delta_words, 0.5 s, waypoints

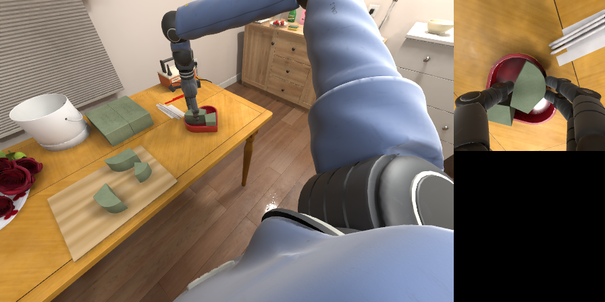R -161 521 715, 2 100 1, -32 0 95, 57, tips 0 -41 177, 15 39 178, -15 39 178. Camera 1342, 0 75 66, 100 0 0

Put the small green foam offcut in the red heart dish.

R right 0 open 13t500494500i500507500m500507500
